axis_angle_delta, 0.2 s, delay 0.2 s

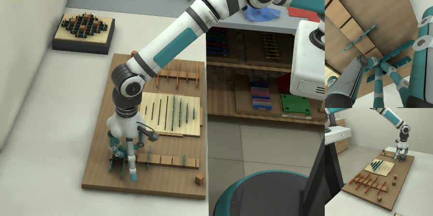R 583 428 51, 0 0 -100, 98 19 0, 7, tips 0 -11 146, 111 -36 131, 8 9 147, -7 9 147, -108 -35 134. Camera 292 1443 1068, 15 -77 -63, -97 -25 7

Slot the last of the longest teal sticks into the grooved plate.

position: 0.0 0.0 0.0; gripper: 0.0; thumb: 0.0 0.5 0.0; index: 0.2 -0.1 -0.2; middle: -0.5 -0.5 0.1; ring: 0.5 -0.6 0.1; little: -0.5 -0.1 -0.5
